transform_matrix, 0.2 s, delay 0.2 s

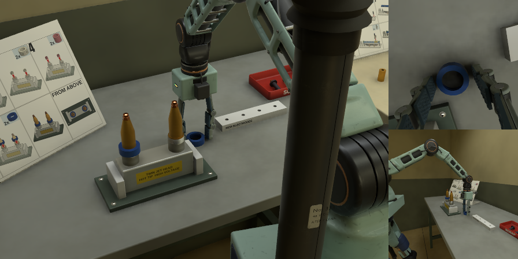R 608 112 24, -1 0 -100, 22 -98 -1, 60. Base. Camera -476 335 775, 82 -17 -55, -21 -98 -2
matrix: 0.976 0.216 -0.008 0.608 0.216 -0.976 0.005 0.112 -0.006 -0.006 -1.000 0.024; gripper: 0.060
base: 0.000 0.000 0.000

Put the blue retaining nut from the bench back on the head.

matrix: 0.976 0.216 -0.007 0.608 0.216 -0.976 0.005 0.112 -0.005 -0.006 -1.000 0.023; gripper: 0.034
